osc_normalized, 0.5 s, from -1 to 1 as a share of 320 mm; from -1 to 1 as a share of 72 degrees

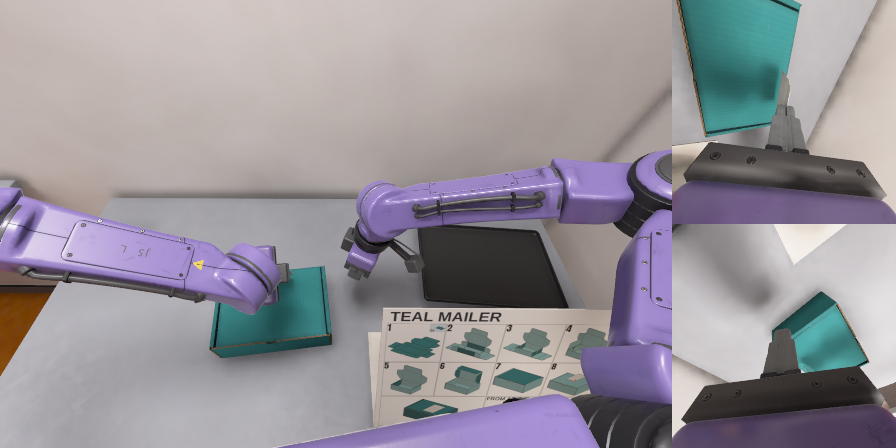R 411 -99 173, 1 17 -98, -85 53 9, 0. L 420 75 203, 50 -2 -87, 87 -3 50, 0. Base. Head -9 53. Camera 123 -11 738, 59 -9 -80, -16 -99 0

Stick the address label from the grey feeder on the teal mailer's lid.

[0.000, 0.000, 0.000, 0.000, 0.000, 0.000, 1.00, -0.042, 0.004, -0.076, 0.000, 0.000, 0.000, 1.00, 0.000, 0.000, 0.000, 0.000, 0.000]
